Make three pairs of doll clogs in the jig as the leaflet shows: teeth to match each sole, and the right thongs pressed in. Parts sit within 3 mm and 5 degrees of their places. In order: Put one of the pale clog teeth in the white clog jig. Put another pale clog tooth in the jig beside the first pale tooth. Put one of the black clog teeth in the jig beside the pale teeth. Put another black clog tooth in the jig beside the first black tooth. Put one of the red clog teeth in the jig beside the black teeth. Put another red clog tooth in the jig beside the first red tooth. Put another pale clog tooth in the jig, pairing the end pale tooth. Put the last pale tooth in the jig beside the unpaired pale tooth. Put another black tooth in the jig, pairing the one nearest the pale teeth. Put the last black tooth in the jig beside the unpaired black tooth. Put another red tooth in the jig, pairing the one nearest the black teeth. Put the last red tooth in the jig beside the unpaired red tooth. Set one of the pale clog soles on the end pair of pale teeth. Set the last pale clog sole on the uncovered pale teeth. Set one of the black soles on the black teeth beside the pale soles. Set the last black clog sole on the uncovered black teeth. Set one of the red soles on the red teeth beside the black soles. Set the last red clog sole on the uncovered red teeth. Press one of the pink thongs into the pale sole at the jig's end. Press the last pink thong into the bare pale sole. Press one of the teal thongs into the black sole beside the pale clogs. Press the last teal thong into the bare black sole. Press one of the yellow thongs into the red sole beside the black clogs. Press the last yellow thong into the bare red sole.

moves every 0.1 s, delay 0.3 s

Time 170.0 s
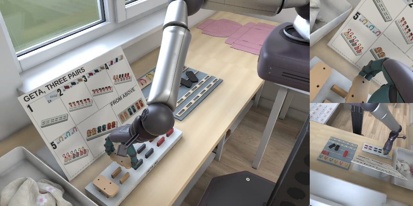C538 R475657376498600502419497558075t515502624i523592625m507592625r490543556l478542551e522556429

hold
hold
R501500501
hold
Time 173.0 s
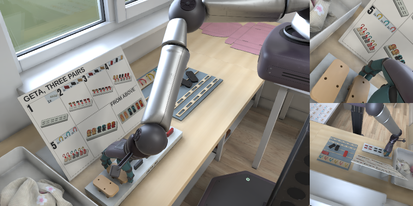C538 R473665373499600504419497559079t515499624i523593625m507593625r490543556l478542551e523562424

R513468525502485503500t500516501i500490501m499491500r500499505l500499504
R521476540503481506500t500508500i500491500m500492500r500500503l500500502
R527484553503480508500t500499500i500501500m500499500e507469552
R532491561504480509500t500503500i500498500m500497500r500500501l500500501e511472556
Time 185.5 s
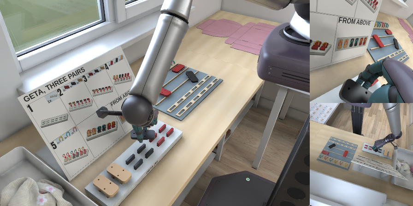C538 R489655402502600505511495599033t514522624i523570625m506571625r490543556l478542551e524537417

R492504477499524502500
R493508481500522502500
R495513484500519502500
R496517488500514501500
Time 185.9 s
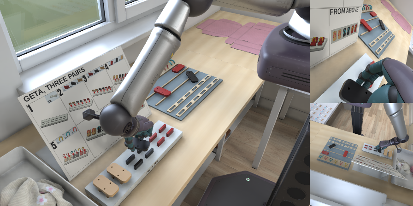C538 R484655392502600504542496591033t514522624i523570625m506571625r490543556l478542551e524549410

R498520493
R500517497500504500500
R501511499
hold
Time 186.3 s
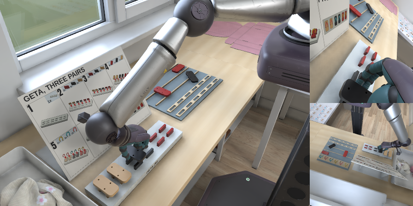C538 R483659387502600504557496582033t514522624i523570625m506571625r490543556l478542551e525557407

R501501500500500501500
hold
hold
R501501501498502500500
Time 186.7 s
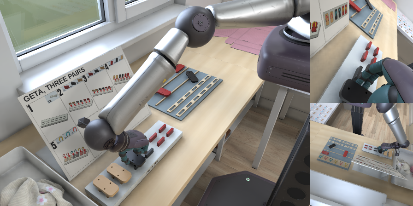C538 R482663387502600504559496581033t514522624i523570625m506571625r490543556l478542551e526564404

R501502502496503500500
R501504502
R501503502498502500500
R501502502
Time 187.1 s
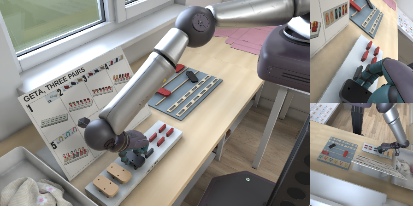C538 R482664387502600502560497580033t514522624i523570625m506571625r490543556l478542551e526564405

R499501502
R498500503
R498500504
R499500503
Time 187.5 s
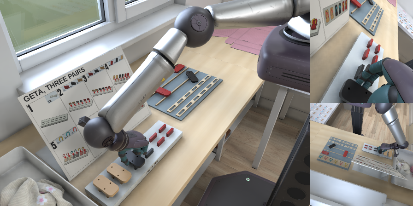C538 R482665387502600500561498579033t514522624i523570625m506570625r490543556l478542551e526565406

R501500501t502513497
R503501499
R504501498
hold
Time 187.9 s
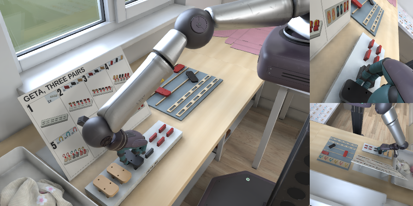C538 R481665388502600500561498579033t514522624i523570625m506570625r490543556l478542551e526565406

hold
hold
hold
Rt501506499i500496499m500497499
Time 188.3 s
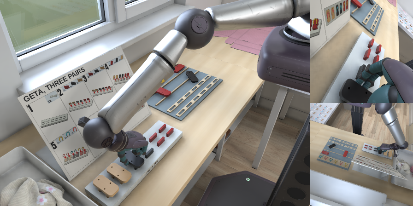C538 R482666388502600501561498579033t515522624i523570625m506571625r490543556l478542551e526565406

R501499500t499500500i500499500m500499500
Rt500498500i500502500m500502500
R501497501t500496500i500504500m500504500
R502487502500501500500
